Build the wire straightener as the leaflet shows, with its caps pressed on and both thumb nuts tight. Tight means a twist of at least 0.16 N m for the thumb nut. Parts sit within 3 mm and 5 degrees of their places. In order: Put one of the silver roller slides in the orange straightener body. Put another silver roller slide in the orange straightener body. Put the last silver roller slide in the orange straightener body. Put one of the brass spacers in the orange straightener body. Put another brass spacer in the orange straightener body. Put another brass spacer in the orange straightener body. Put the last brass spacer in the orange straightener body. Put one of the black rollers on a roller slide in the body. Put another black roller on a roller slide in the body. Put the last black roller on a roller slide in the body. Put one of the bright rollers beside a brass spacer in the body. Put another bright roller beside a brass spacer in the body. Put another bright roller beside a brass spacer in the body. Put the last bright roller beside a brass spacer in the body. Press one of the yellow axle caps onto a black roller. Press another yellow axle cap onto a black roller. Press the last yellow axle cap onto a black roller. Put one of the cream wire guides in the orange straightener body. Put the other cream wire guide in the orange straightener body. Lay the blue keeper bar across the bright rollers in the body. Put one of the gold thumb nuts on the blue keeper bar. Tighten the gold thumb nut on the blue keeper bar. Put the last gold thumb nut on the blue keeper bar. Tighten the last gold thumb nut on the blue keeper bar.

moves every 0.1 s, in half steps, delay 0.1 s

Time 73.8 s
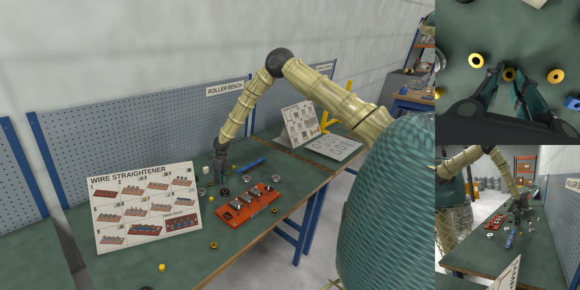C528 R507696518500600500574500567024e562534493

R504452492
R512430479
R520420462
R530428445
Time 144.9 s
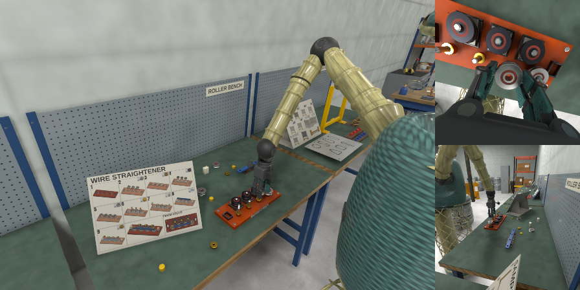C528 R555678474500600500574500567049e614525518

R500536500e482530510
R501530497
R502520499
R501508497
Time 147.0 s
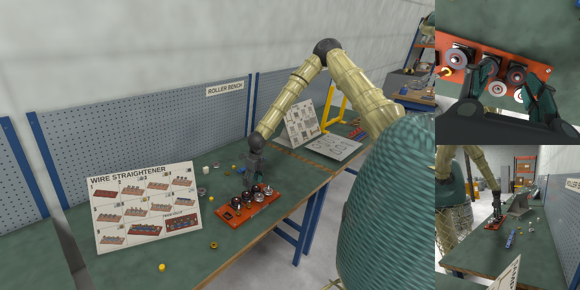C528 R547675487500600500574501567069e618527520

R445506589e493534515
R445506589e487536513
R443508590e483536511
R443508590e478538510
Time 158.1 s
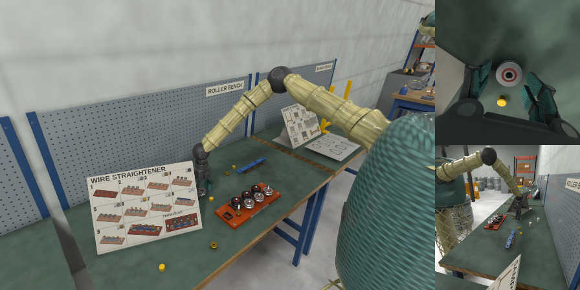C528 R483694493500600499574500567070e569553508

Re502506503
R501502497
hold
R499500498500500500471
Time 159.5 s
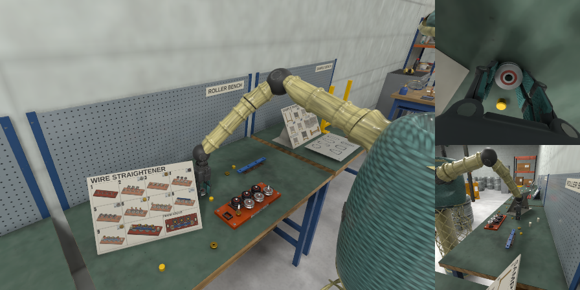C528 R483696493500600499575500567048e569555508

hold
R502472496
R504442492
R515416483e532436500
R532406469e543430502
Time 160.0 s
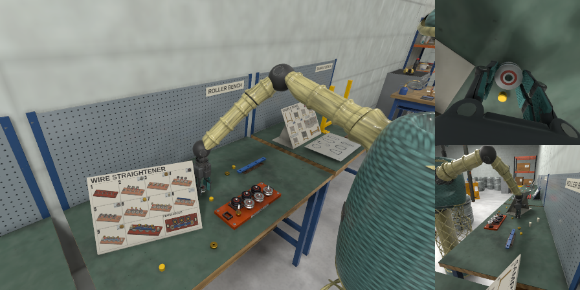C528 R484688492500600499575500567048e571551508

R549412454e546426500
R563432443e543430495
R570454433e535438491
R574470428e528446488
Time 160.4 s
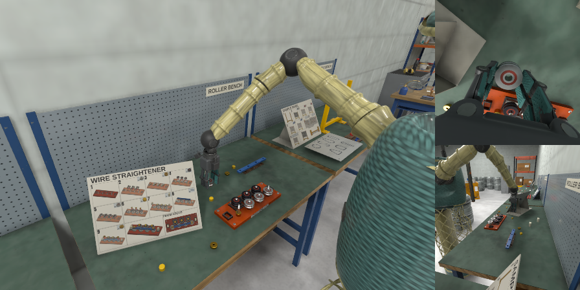C528 R495672482499600500574501567048e580535507

R579482424e519452485
R581490423e512456482
R579494421e507460478
R578496422e502462474
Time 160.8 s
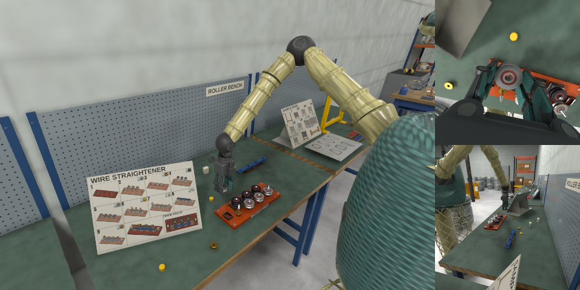C528 R510668467500600500574500567048e585524504

R573502430e494468473
R565510439500500500500e485478474
R541518460e482492481
R519522482e482510491
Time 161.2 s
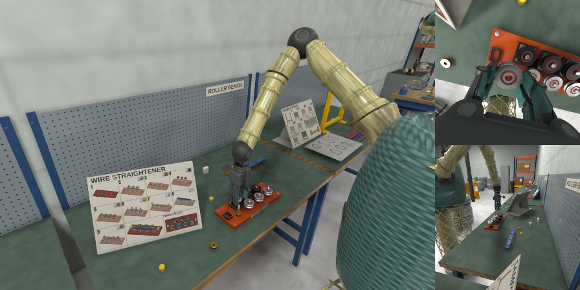C528 R527670451499600500574500567048e583516498

R505516494
hold
hold
hold
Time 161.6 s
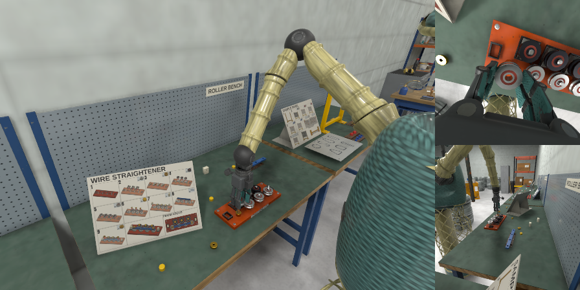C528 R528673450500600500574500567048e580517497

hold
hold
R503504501
R504512499
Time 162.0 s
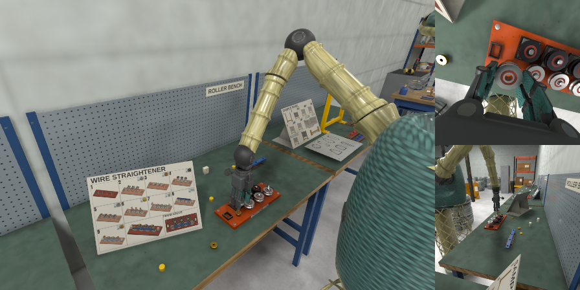C528 R528673450500600500574500567048e581517497

R502522499
R499530498
R499532498
R500532500e477522499
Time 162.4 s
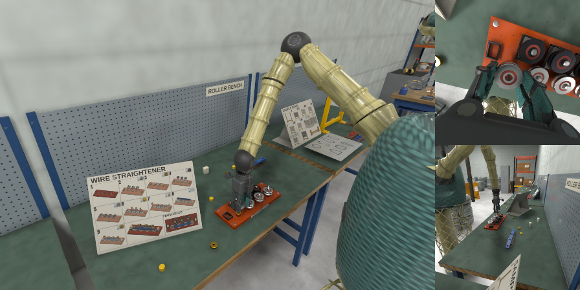C528 R529679450500600500575500567048e577520496

R502532499e478526500
R502532499e479524497
R502526499e484520499
R502516496e489512498
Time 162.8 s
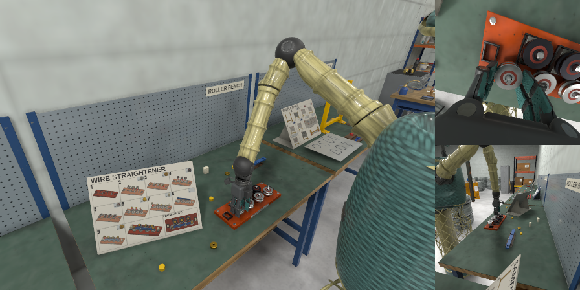C528 R529686450500600500574500567048e572525496

R501506497e494504499
Re497502499
hold
hold
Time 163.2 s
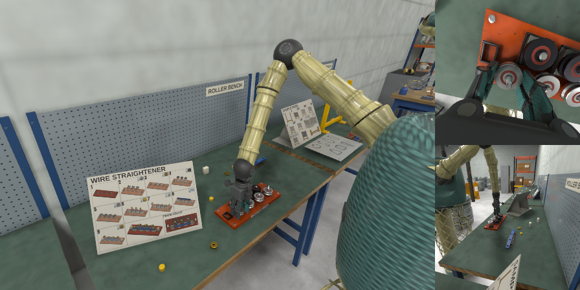C528 R529687450500600500575500567048e570526495

R502500499500500500510
R502500499500500500507
hold
hold
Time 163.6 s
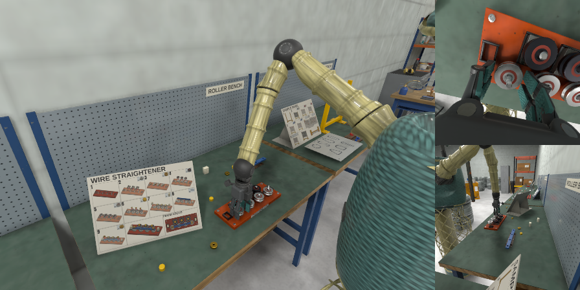C528 R529687450500600500575500567056e570526495

hold
hold
R499476498
R498448497e533466502
R490426490e543456502
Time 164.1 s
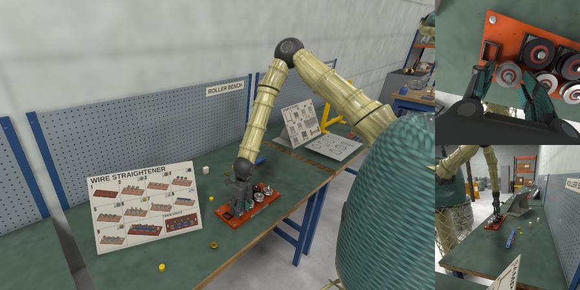C528 R529684450500600500575500567055e571525495

R479422480e535458495
R454446461e496476481
R430480444499500498484e455502466
R419502434e432518457
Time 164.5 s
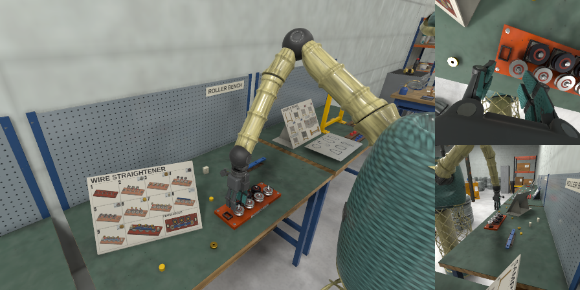C528 R524671445499600500574501567055e576517493

R418508433e431524455
R422508435e433526456
R424508435e438528455
R420508433e440530454
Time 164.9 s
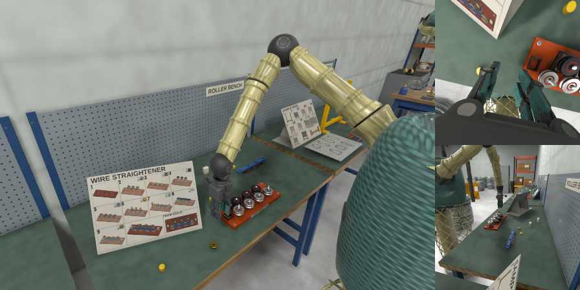C528 R504672429501600500575500567039e561522484

R419508434e441532453
R419508434e444530451
R422510435e446534450
R422508435e449536450
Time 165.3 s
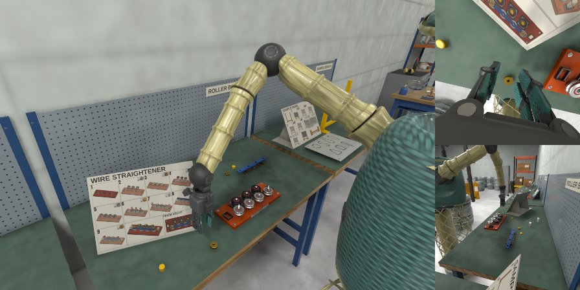C528 R486674415501600500575500567039e548529473

R422508435e452536451
R422510435e452540448
R422510435e454542447
R422508435e455544446
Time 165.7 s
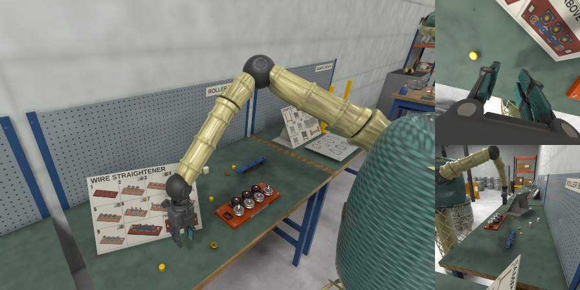C528 R469676401501600500575500567039e537537462

R424510438e459542443
R439526450e463548450
R459540465e470548463
R479540483e481536479
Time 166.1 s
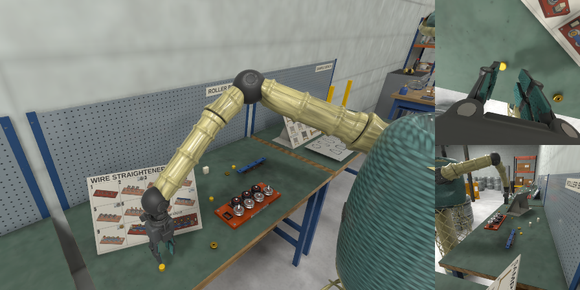C528 R454680388501600500575499567039e528548450

R493530497e492520491
R501516502e496510498
hold
R500500500501500502500
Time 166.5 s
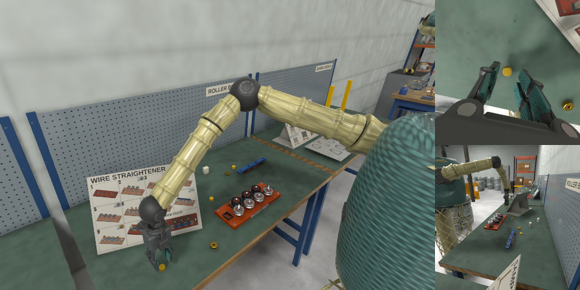C528 R452686387500600500575500567039e525554447

hold
hold
hold
R501514502
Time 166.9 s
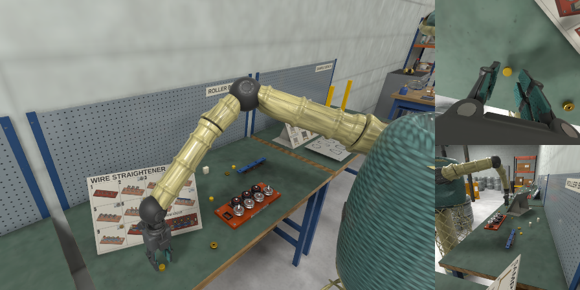C528 R452686387500600500575500567039e525553447

R500528500
R499536498
R500536500e494526499
R503528501e496522501
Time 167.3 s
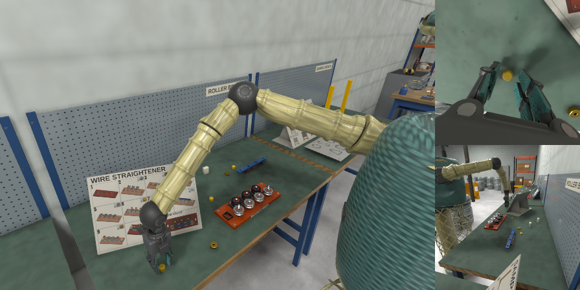C528 R452692387500600500575500567039e524556446

R501516502e497512499
R500508500
hold
hold
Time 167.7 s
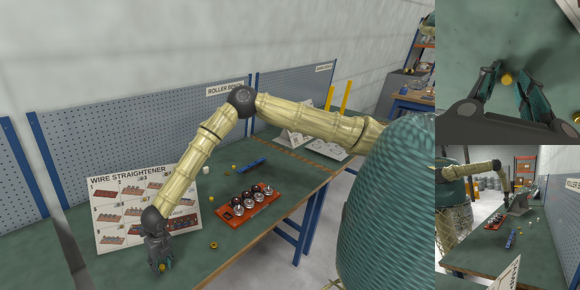C528 R452696387500600500575500567039e523560446

R500498500500500500472
hold
hold
hold
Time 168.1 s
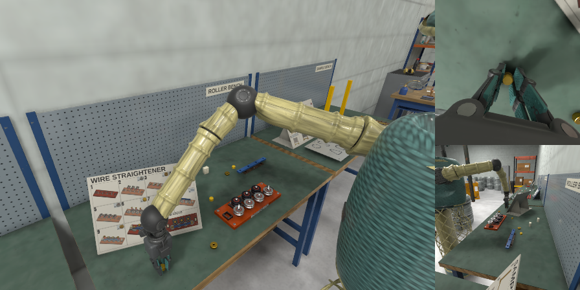C528 R452695387500600500575500567019e523560446

hold
hold
R504476502
R507448507
R519426521e526442531
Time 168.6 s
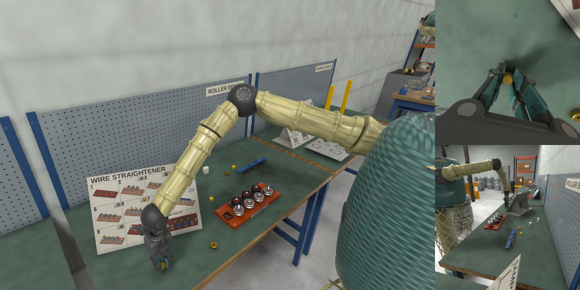C528 R452694388500600500575500567019e523558446

R535422537e537434547
R549432554e545434559
R560448566e549442564
R567464573e551450564
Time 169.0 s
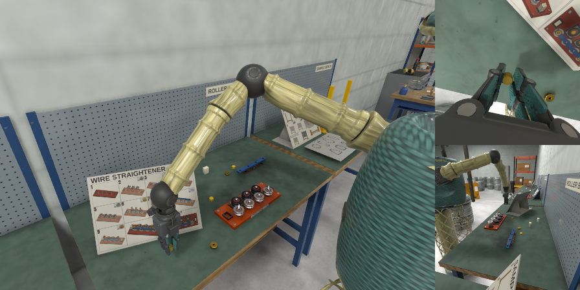C528 R459678395499600500575501567019e531544455

R569478576e553456563
R572488577e552466561
R572494577e552472561
R570498578e552474559
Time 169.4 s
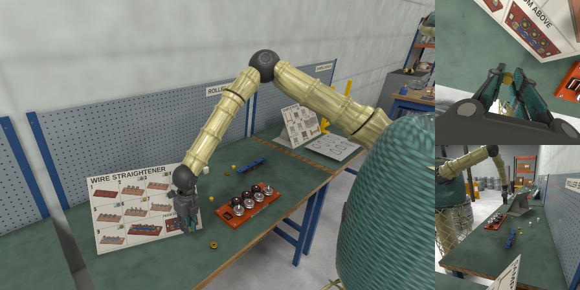C528 R476672413499600500575501567019e543534469

R572498577e556476556
R572498577e558478557
R572500577e560480556
R570498578e562482555
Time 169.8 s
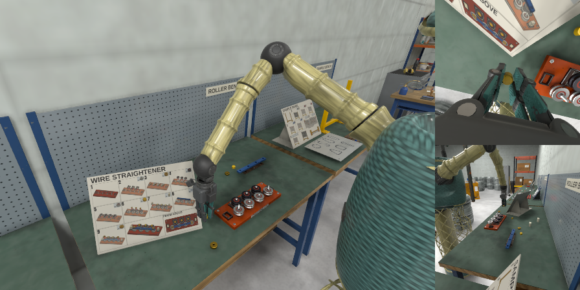C528 R490672428499600500575501567019e555528482

R572500577e565484552
R572498577e568482550
R572498577e571488551
R570498578e573490550
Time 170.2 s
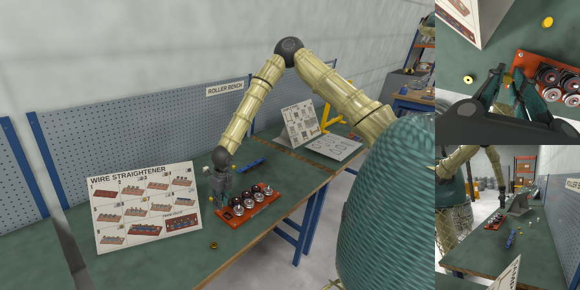C528 R508672447499600500575501567018e570524493

R571502575e573494547
R564508568e564498541
R554514558e550504534
R534520535501500497490
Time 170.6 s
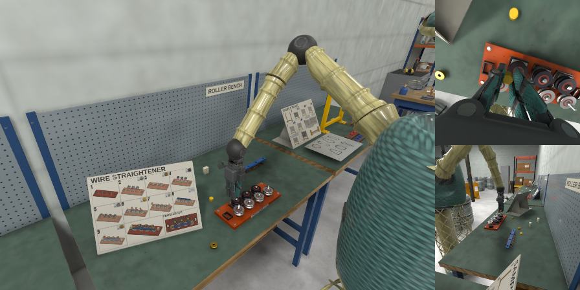C528 R522673463499600500574501567018e586523504

R514522517
R502516503
hold
hold
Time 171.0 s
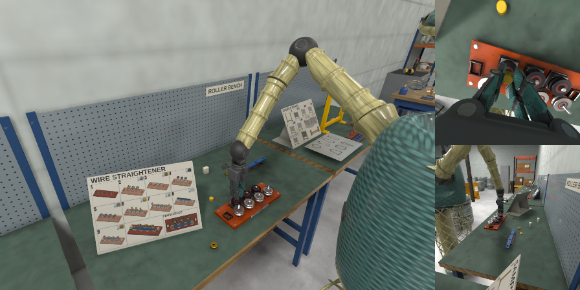C528 R525677467500600500575500567017e589525507

hold
hold
hold
hold
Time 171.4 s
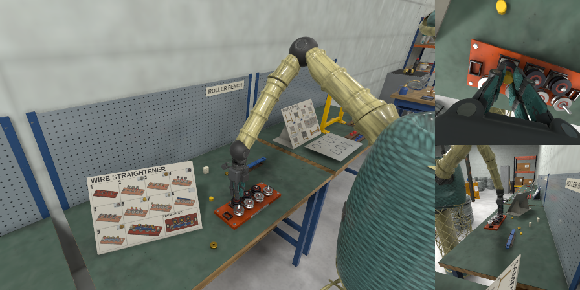C528 R526677467500600500575500567017e589525507

hold
R500512500
R500526500
R500528500e483518500
R499524498501500502500e489514502
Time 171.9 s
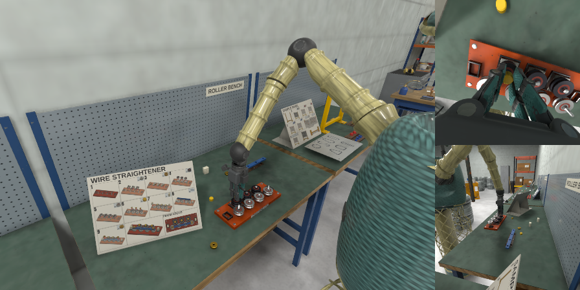C528 R526679467501600500575500567017e586526507

R502520499e488514501
R502520499
R500520500
hold
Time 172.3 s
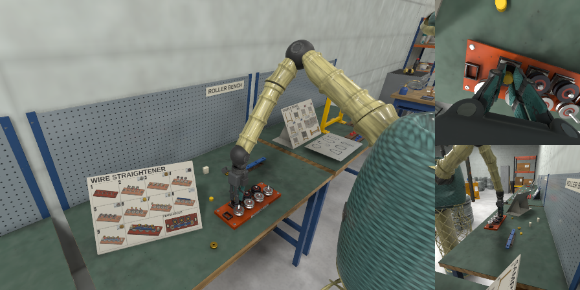C528 R526682467499600500575500567017e585528507

hold
R500512500
R500504500
R500498500
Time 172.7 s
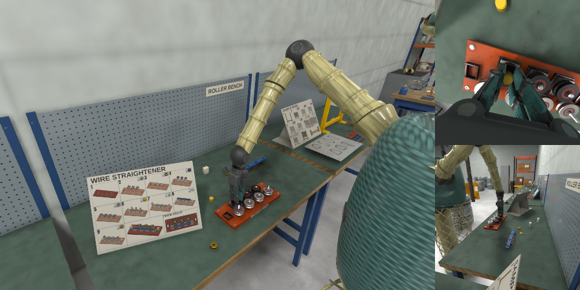C528 R526682467500600500575500567017e585528507

R500492500
hold
hold
hold
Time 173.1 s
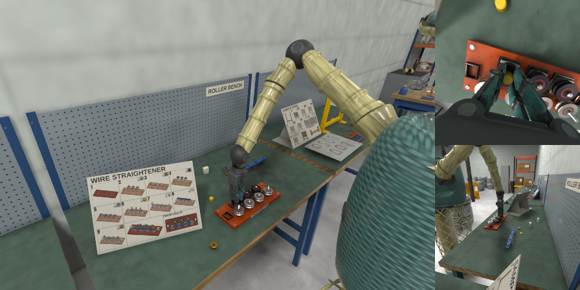C528 R526681467500600500575500567017e585527507

hold
hold
R501500497
R501504497500500500510
R500504500500500500508
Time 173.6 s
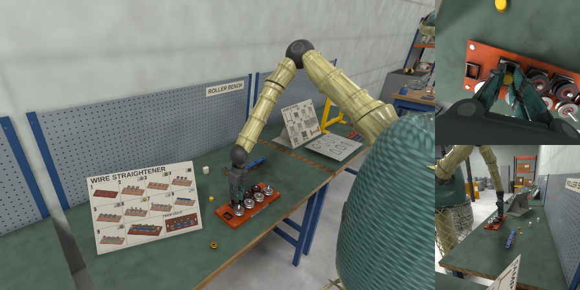C528 R526681467500600500575500567017e585527506

R500500500
hold
hold
hold
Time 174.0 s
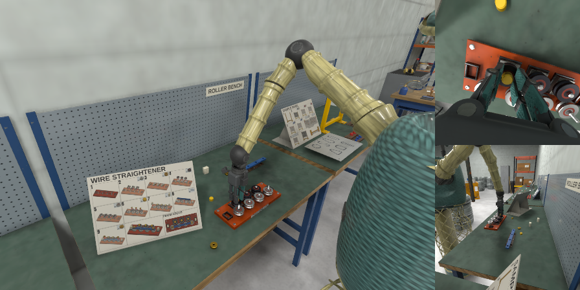C528 R526682467500600500575500567025e585527506

R500478500
R496458501e528482505
R474458511e522492507
R449474525500500500514e503506505
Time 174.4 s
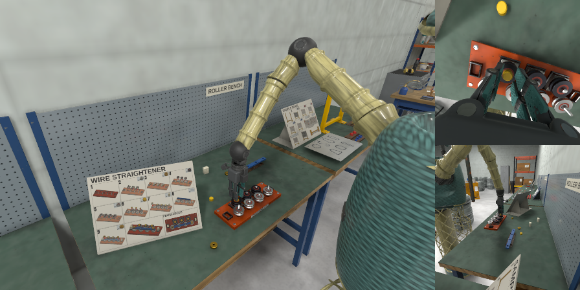C528 R525676467500600500575500567025e588525507

R427498535e483526504
R419518541e467542505
R418526539e461548503
R419526538e458548499
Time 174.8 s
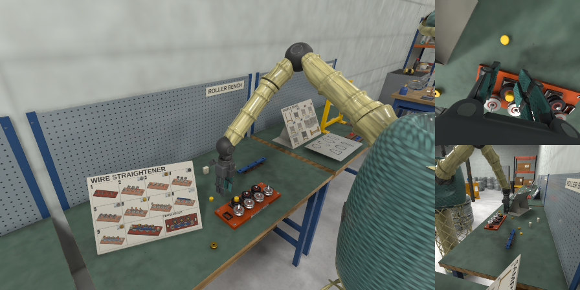C528 R509677475500600500575500567039e585530508

R432530532e463546499
R448534526
R473532514
R492524503
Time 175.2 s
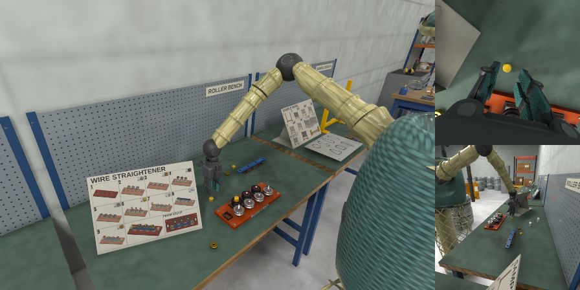C528 R495683482500600500575500567039e577540508

R500512500
hold
hold
hold
hold
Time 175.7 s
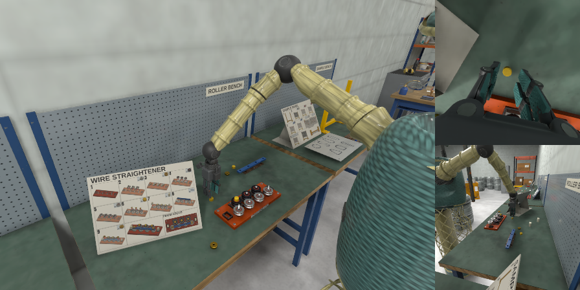C528 R495686482500600500575500567039e575542508

R501514497
R499530498
R499538498e486526500
R497534499e486526500
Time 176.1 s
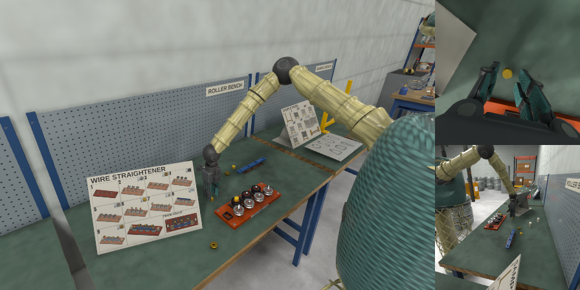C528 R495690482500600500575500567039e573544507

R500524500e490518500
R502516499e493512500
hold
R499502498
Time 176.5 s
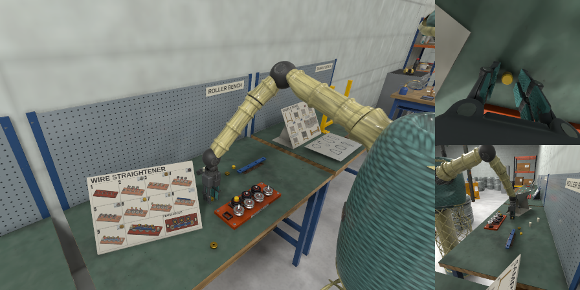C528 R495695482500600500575500567039e571548507

hold
R500500500500500500472
hold
hold
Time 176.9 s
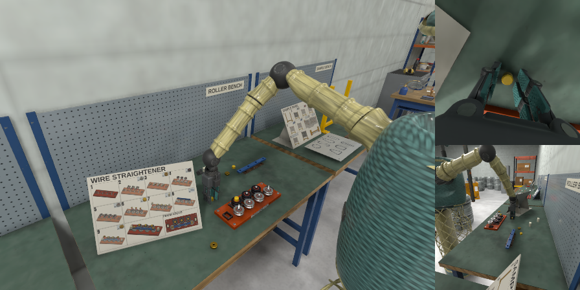C528 R495696482500600500575500567027e571548507

hold
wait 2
R499498498500500500490
hold
hold
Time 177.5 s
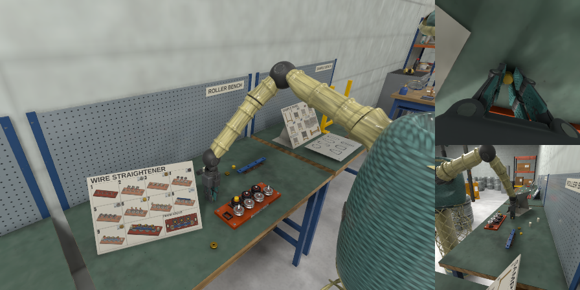C528 R495695482500600500575500567018e571548507

R502500499
hold
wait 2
R502478499
R506452498
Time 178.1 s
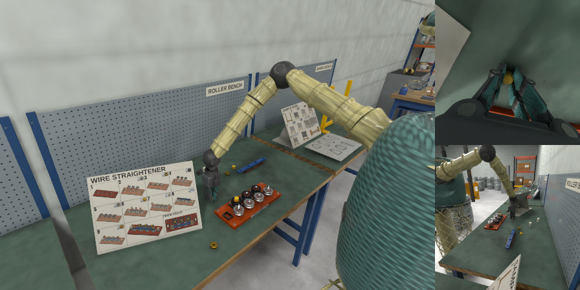C528 R495695482500600500575500567018e571548507

R521430498e539454507
R538422496e555446513
R560430495e562444513
R577448496e564448512
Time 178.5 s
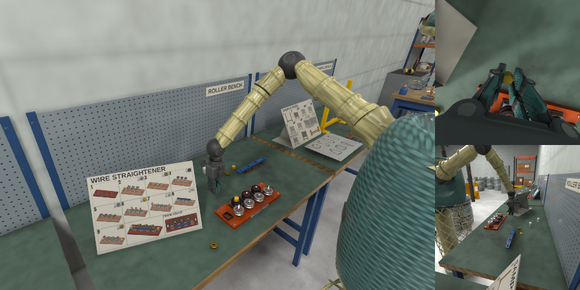C528 R501680481499600500574501567018e579538509

R589466495e569458516
R592478493e566466515
R596488492e562470513
R595494493e560476513
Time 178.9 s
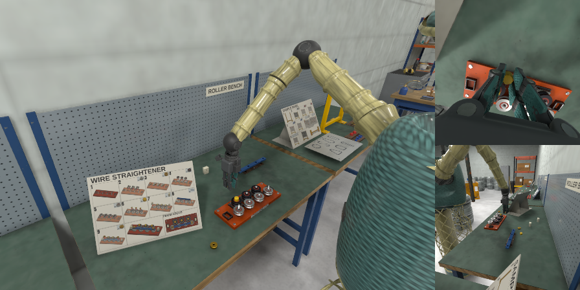C528 R520673480499600500575501567018e594528512

R586502494e548486510
R571512495e534490508
R544520497e512502507
R518522498e495508503
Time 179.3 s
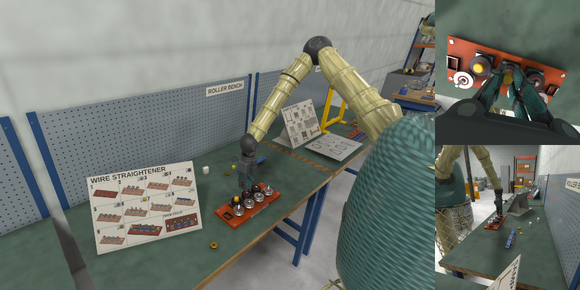C528 R536674479499600500574501567018e605524514

Re494508502
hold
R502500499
R502500499
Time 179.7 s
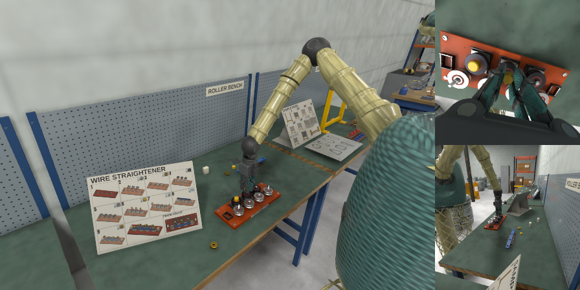C528 R539677479500600500575500567018e605525515

hold
hold
hold
R501506497
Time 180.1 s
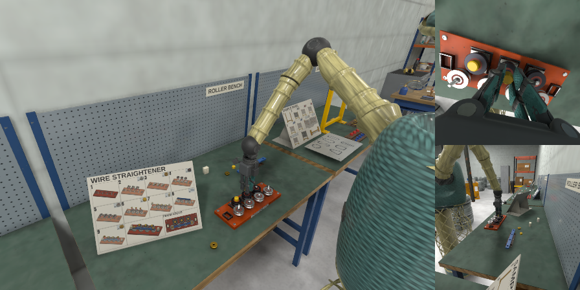C528 R539677479500600500575500567018e605525515

R502514496
R502522496
R502528499
R500526500
